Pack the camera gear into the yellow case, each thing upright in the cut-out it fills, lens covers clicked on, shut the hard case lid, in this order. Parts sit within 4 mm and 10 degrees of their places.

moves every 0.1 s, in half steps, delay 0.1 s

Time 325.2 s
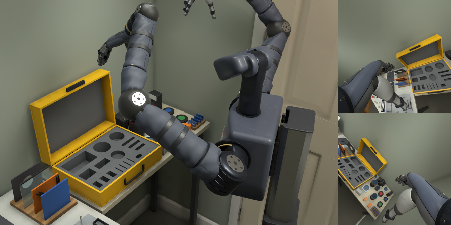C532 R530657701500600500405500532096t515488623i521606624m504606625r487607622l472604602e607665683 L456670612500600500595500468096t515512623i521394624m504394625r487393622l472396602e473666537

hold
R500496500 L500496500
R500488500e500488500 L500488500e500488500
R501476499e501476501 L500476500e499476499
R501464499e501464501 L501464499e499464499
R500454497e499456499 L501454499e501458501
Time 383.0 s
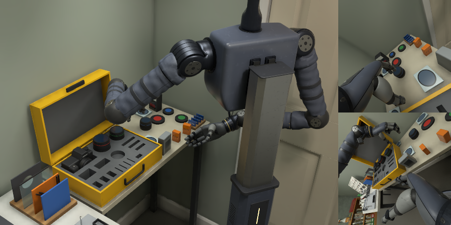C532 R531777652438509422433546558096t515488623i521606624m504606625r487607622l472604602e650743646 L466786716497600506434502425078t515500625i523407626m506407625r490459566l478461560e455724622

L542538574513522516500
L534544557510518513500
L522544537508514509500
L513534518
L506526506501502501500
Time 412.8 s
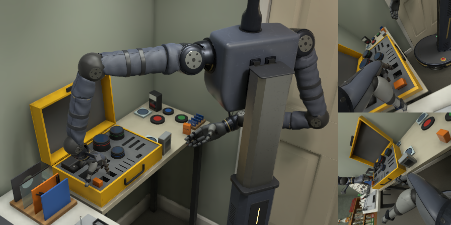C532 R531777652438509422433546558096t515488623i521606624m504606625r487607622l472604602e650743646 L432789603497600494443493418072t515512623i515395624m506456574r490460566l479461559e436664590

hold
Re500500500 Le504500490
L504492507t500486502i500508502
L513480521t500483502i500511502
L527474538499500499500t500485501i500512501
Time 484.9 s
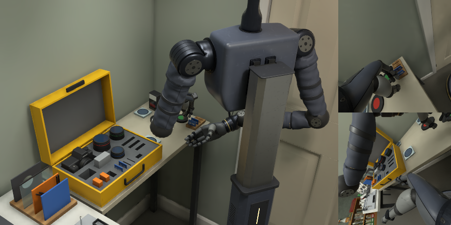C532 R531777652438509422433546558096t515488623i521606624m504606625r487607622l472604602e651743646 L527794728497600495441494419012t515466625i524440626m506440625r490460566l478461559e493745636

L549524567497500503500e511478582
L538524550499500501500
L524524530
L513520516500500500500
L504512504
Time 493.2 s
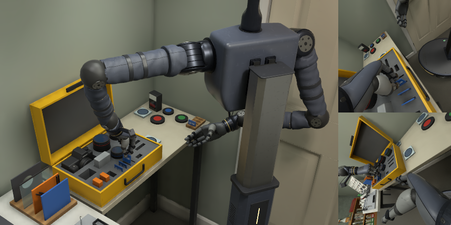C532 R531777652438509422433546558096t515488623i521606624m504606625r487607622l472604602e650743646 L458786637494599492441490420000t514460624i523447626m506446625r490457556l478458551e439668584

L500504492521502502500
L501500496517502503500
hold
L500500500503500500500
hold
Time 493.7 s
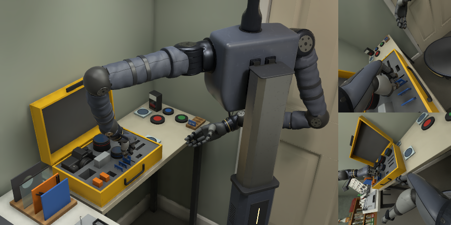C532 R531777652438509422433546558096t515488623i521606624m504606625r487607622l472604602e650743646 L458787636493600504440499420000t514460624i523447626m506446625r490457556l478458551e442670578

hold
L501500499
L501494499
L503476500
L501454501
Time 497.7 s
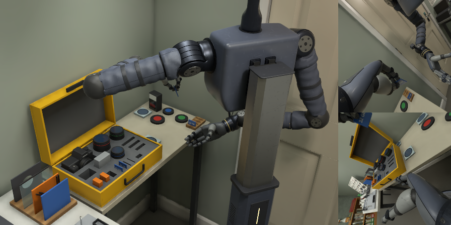C532 R531777652438509422433546558096t515488623i521606624m504606625r487607622l472604602e651743646 L507737692534591522412540474000t514460624i524447625m507446625r490457556l478458551e436690607

L511498503499506504500e506522511
L514498506497508506500e510534516
L517498506496510507500e514542523
L517498509496510510500e518552527
L514498509494508511500t503487495m499507496e525562528
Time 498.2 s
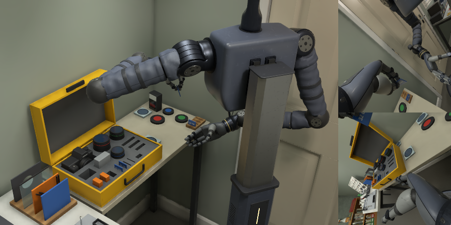C532 R531777652438509422433546558096t515488623i521606624m504606625r487607622l472604602e650743646 L511737693531594517408534480000t514460624i524447625m507446625r490457556l478458551e439700612

L504502510493504516500e534568526
L490508510493498518500e540568517
L472516506491492517500e542566503
L455526497491484517500e543560483
L441534486491478517500e543552463
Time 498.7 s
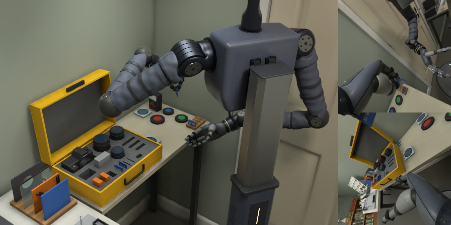C532 R532777652438509422433546558096t515488623i521606624m504606625r487607622l472604602e650743646 L507739695518598512405520476000t515460624i524447625m506446625r490457556l478458551e447714616

L434540473490474516500e543544449
L432544463491474514500e544538439
L435544454493474513500e548532432
L438544446491474511500e554528430
L440544439491474511500e558524428
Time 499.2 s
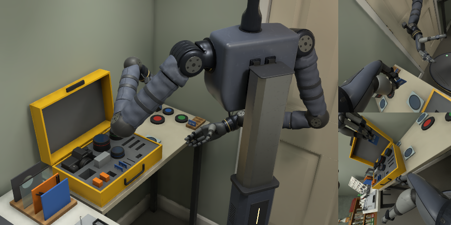C532 R531777652438509422433546558096t515488623i521606624m504606625r487607622l472604602e651743646 L487752684503600505413505451000t515460624i524447625m506446625r490457556l478458551e462728597

L442544433493474510500e563520427
L445542425491474508500e567516428
L450540418491476508500e571512432
L455536418493476507500e572506437
L462532419494478506500e570502442
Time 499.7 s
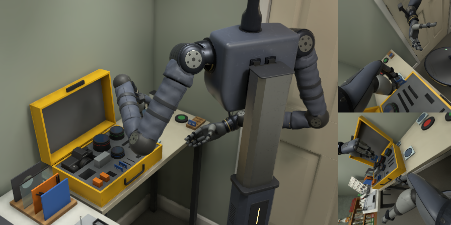C532 R531777652438509422433546558096t515488623i521606624m504606625r487607622l472604602e650743647 L474762665497600499426497433000t515460624i524447625m506446625r490457556l478458551e477731582

L468526422494480506500e564498451
L474520428493484504500e557496461
L479516439494486503500e545494469
L486512452497488503500e537494475
L490508465497492503500e526496483
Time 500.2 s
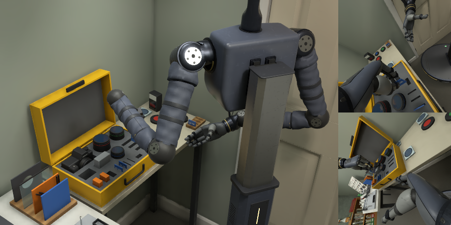C532 R531777652438509422433546558096t515488623i521606624m504606625r487607622l472604602e650743647 L466769645494600493440491421000t515460624i524447625m506446625r490457556l478458551e495731568

L494504480499496501500e514496492
L497502491e506498497
hold
hold
hold
L494512497501500499500
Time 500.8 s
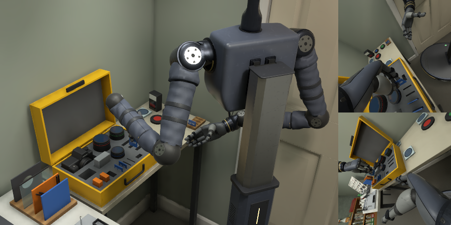C532 R531777652438509422433546558096t515488623i521606624m504606625r487607622l472604602e651743646 L465769642494599492441490420000t515460624i524447625m506446625r490457556l478458551e497730567

L489528491504500499500
L482548484510500496500
L476560481516502493500
L476558481516502493500
L480546486513500493500
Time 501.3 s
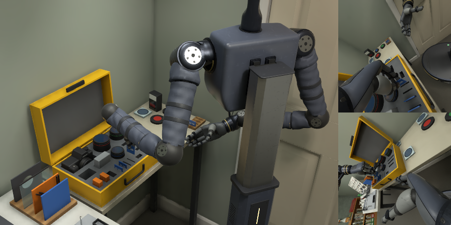C532 R532777652438509422433546558096t515488623i521606624m504606625r487607622l472604602e651743646 L461780639498600500440499420000t515460624i524447625m506446625r490457556l478458551e500731567

L487532490510500496500
L493520493
L496510496503500500500
hold
hold
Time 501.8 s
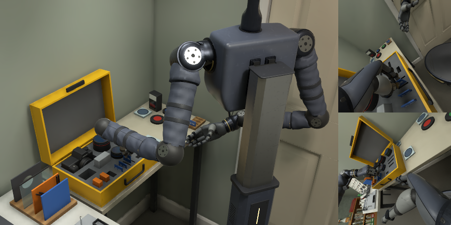C532 R531777652438509422433546558096t515488623i521606624m504606625r487607622l472604602e651743646 L458786637501600507440506420000t515460624i524447625m506446625r490457556l478458551e500732568

L500500500
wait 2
L501500499503500503500
L503502497506498509500
L504504496510496513500
L504504496511496514500
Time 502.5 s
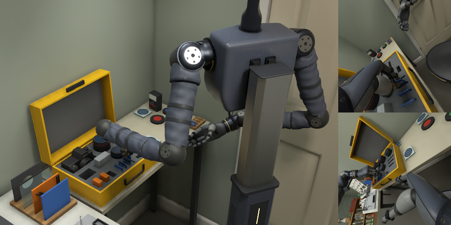C532 R531777652438509422433546558096t515488623i521606624m504606625r487607622l472604602e651743646 L458787637495599511441506419000t515460624i524447625m506446625r490457556l478458551e504732567

L504504496508496511500
L503506497504498507500
L500506500
L499506501
L501506501
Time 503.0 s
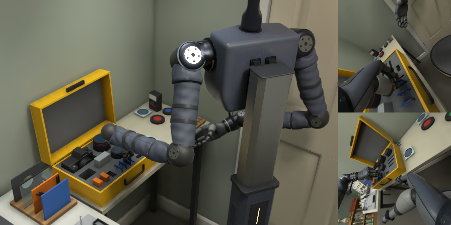C532 R531777652438509422433546558096t515488623i521606624m504606625r487607622l472604602e651743646 L458789636490598515442506419000t515460624i524447625m506446625r490457556l478458551e509732566

L504506499
L503506497499500499500
L500506500496500496500
L497508503496500493500
L497510503494500491500
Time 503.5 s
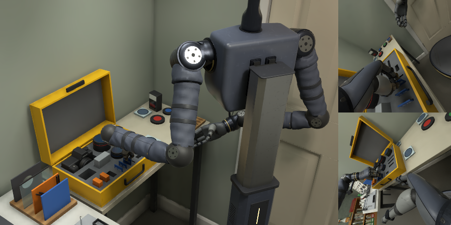C532 R532777652438509422433546558096t515488623i521606624m504606625r487607622l472604602e651743646 L459790636491599513442506419000t515460624i524447625m506446625r490457556l478458551e508732567

L496510501493500493500
L496510501494500494500e487508513
L497510503496500493500
L499510501
L499506501499500499500
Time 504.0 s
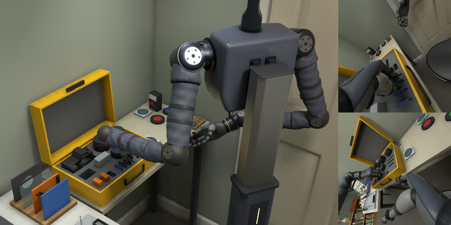C532 R532777652438509422433546558096t515488623i521606624m504606625r487607622l472604602e651743646 L458793636498600508443506418000t515460624i524447625m506446625r490457556l478458551e504733569

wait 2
Lt501492497i498504499m500504499
Lt500499500i500501500m500501500
L499500501t500501500i500499500m500499500
Lt500502500i501498500m500497500
L500498500t500503500i500496500m500496500
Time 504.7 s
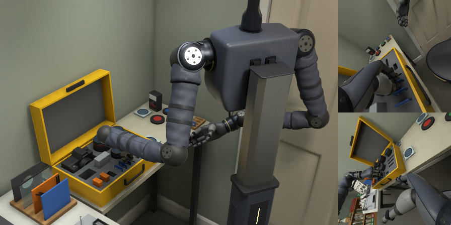C532 R532777652438509422433546558096t515488623i521606624m504606625r487607622l472604602e651743646 L458793637498600508443506418001t515462625i524446626m506446625r490457556l478458551e504734570

L501494501t500505500i500494500m500495500r500501501l500501501
L506482506t500505500m500496500r500501502l500500503
L513472516m500497500r500502506l500501504
L532476544499500499500i499498500r500501504l501503504
L553484571l501502505
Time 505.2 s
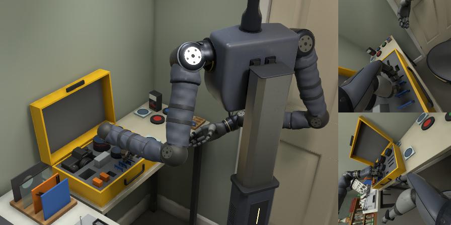C532 R531777652438509422433546558096t515488623i521606624m504606625r487607622l472604602e651743646 L460789639498600508443505418013t515467624i524440625m506439625r490459560l478459554e504734570

L562490585r500502503
L565496585r500502503e520526540
L565498585500500500500r500501503l500500502e517526543
L565498585e496518533
L565500585499502499500r500499501e490518535
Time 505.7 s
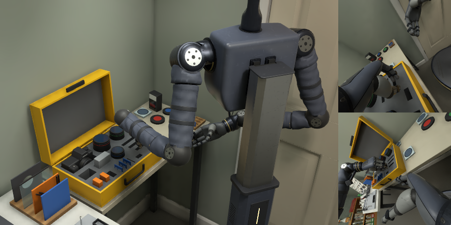C532 R532777652438509422433546558096t515488623i521606624m504606625r487607622l472604602e651743646 L477788662499600507443505418014t515468624i523439625m506439625r490461564l478461559e507740579

L563500584r500499501l501500500e498522547
L563502587r500499501e490518547
L565504585499500499500e487518549
L563504584r500500501e480516554
L565504585e487518561
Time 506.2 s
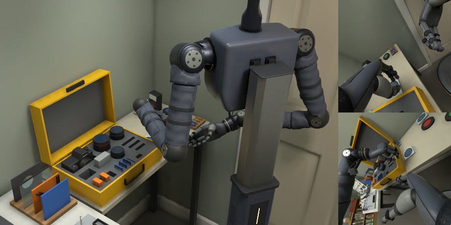C532 R532777652438509422433546558096t515488623i521606624m504606625r487607622l472604602e651743646 L492788682500600505442504419014t515468624i523439625m506439625r490460565l479461560e505744589

L563506584500500500500e486516565
L565508585499500499500e481512569
L563510584e480508573
L563512584499500499500e476504578
L563514584e474500582
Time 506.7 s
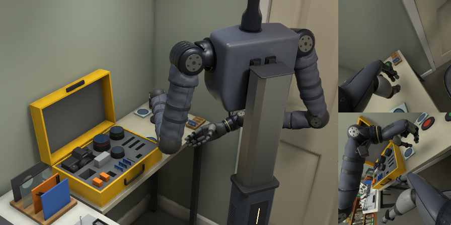C532 R531777652438509422433546558096t515488623i521606624m504606625r487607622l472604602e651743646 L511791707500600503442502419014t515468624i523439625m506439625r490460566l479461560e499748612

L562516582499502499500e481496586
L562520582499502499500e485490590
L560524581e483484590
L549526567500500500500e481482581
L538526550e487482564
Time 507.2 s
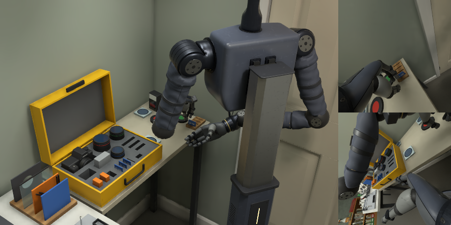C532 R532777652438509422433546558096t515488623i521606624m504606625r487607622l472604602e650743646 L526795727500600501441501419014t515468624i523439625m506439625r490460566l479461560e495746631

L522524531e497488540
L511522514
L504514504
hold
hold
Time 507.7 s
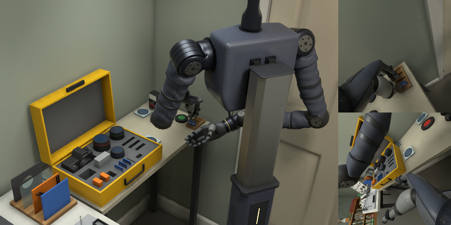C532 R531777652438509422433546558096t515488623i521606624m504606625r487607622l472604602e650743646 L532801735501600501441501419014t515468624i523438625m506439625r490460566l479461560e494743641

L500500500499500499500
hold
L500498500500500500500
hold
L499502499t500499500
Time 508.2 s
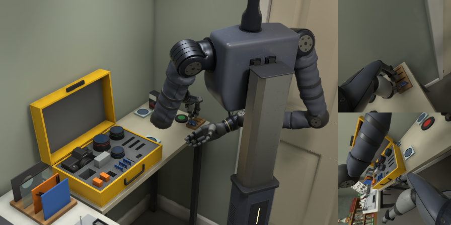C532 R531777652438509422433546558096t515488623i521606624m504606625r487607622l472604602e650743646 L532801735501600501441501419014t515468624i523438625m506439625r490460566l479461560e494743641

L499506499t501495499i500502499m500502499r500500499l500500499
L500512497t500499500i501500500m499500500r500499500l500499500
L501522499501500501500t500496499i500502500m500502500l500500499
L500530500t500493498i499503499m500503499r500499498l500500498
L500522500t501491497i499505498m500505498r500500497l501500497
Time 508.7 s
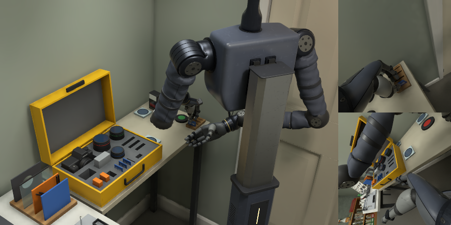C532 R531777652438509422433546558096t515488623i521606624m504606625r487607622l472604602e650743646 L532805735500600501441501419009t515464624i524440625m506440625r490459566l479461559e495744641

L500512500t500504501i500499500m500499500r500501501l500500501
Lm500498501r500500502
Lt499508503m500497502r500500502l500500502
Lt500503501m500499501
hold
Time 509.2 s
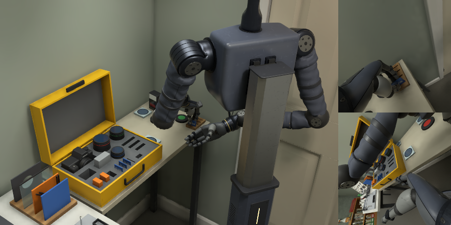C532 R531777652438509422433546558096t515488623i521606624m504606625r487607622l472604602e650743646 L532807735500600501441501419012t515467625i523440625m506440625r490460566l479461559e495744642

Lt500493500i500502501m500504500
L503500503i500503501m500505500
L506500506t500494500i500504500m500505500
Lt500494500i500506500m500506500
Lt500497499i500506500m500505500
Li500506500
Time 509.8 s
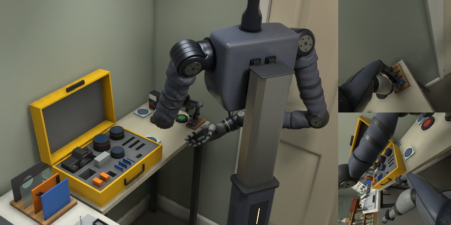C532 R531777652438509422433546558096t515488623i521606624m504606625r487607622l472604602e650743646 L533807736500600501441501419001t515463626i524446626m506447626r490460566l479461559e496744642

L501498501t501490497i500502499m500502498
L501490501t502484495i499503498m499504497r500500497l500500498
L500476500t502480493i498505496m499506496l501500497
L500462500r500500497
L500452500t502483494m500507496r500500497l501499498
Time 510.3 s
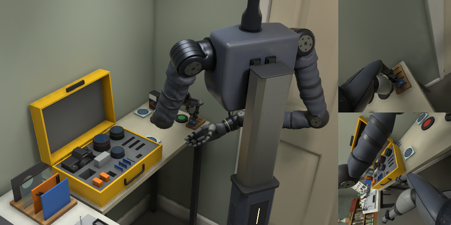C532 R531777652438509422433546558096t515488623i521606624m504606625r487607622l472604602e650743646 L533803736500600501441501419000t514460625i523447626m506447625r490460563l479461557e495744642

L499434501r500500497l500500498e466490505
L499420501i499507497r500500497l500500498e460486511
L500426500t501485494r500500497l500500498e473488510
L501444499
L500468500r500499497l500499498
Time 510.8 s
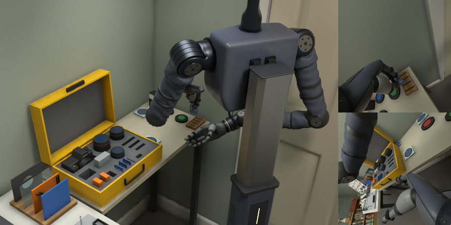C532 R531777652438509422433546558096t515488623i521606624m504606625r487607622l472604602e650743646 L533786736500600501441501419000t515460625i524446625m507447625r490460559l479460554e489741643

hold
hold
L500500500t501485495r499499499l500499499
hold
L499500499
L494500494m499508496r500498499e503504492
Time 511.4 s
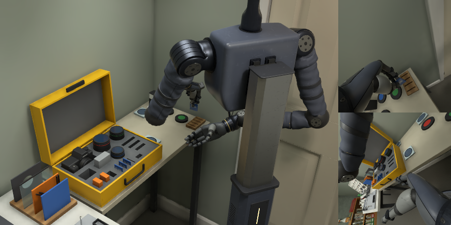C532 R531777652438509422433546558096t515488623i521606624m504606625r487607622l472604602e650743646 L533783736500600501441501419000t515460625i524446625m507447625r490458556l478459551e488741643

L485498487500498500500e506510480
L476498479e509512469
L463498469500498500500e510514459
L454498462500496500500e512516449
L442500453499496501500e513516442
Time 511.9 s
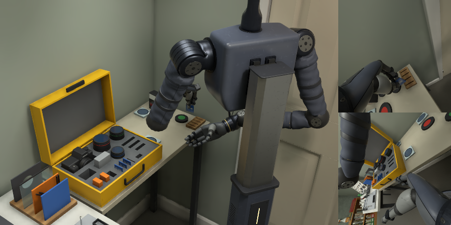C532 R532777652438509422433546558096t515488623i521606624m504606625r487607622l472604602e650743647 L525783729501600501443502418000t515460625i524446625m507447625r490457556l478458551e490744634

L432500443499496501500e513516434
L423500433e515512427
L417502422500496500500e517510421
L414502413e517504418
L411500405499496501500e517500418
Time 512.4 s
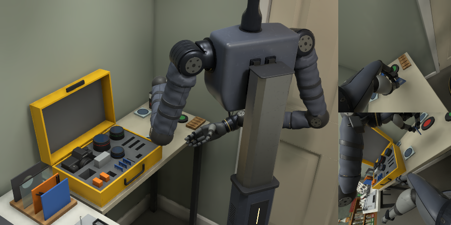C532 R531777652438509422433546558096t515488623i521606624m504606625r487607622l472604602e651743647 L504783710501600502445502416000t515460625i524446625m507447625r490457556l478458551e494747613

L410496398e519494419
L414494393e520492424
L419490389e519488428
L424488389e517484432
L430484389497502500500e514482438
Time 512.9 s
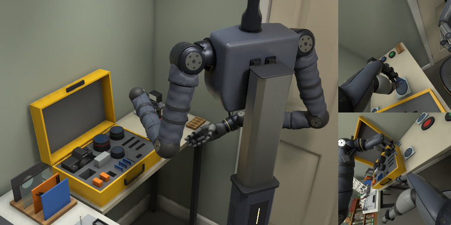C532 R531777652438509422433546558096t515488623i521606624m504606625r487607622l472604602e651743647 L481781681500600502447501415000t515460625i524446625m507447625r490457556l478458551e499744592

L437480394e510482445
L445476399497504500500e509480449
L454474405499504501500e506480455
L461474415500506500500e502480459
L468474425499506499500e499482467
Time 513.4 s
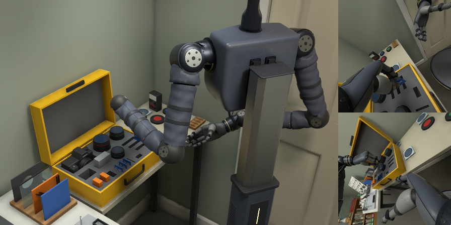C532 R531777652438509422433546558096t515488623i521606624m504606625r487607622l472604602e650743647 L467774655499600501444501417000t515460625i524446625m507447625r490457556l478458551e502739579

L473476436e497484475
L479482450497504500500e497488477
L487486465e496490484
L493490479500502500500e499494490
hold
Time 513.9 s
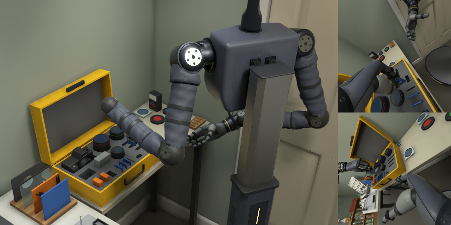C532 R531777652438509422433546558096t515488623i521606624m504606625r487607622l472604602e650743647 L462769643499600501441500419000t515460625i524446625m507447625r490457556l478458551e502736573

hold
hold
hold
L500512500
L499528499
L499550499
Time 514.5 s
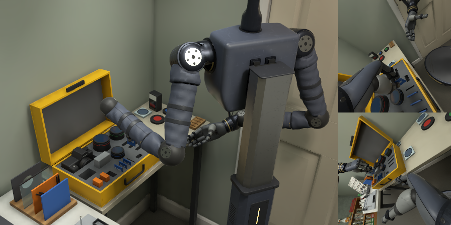C532 R531777652438509422433546558096t515488623i521606624m504606625r487607622l472604602e651743646 L462771642499600501441500419000t515460625i524446625m507447625r490457556l478458551e502736573

L500566500
L500560500
L500544500
L500530500499500501500
L500518500
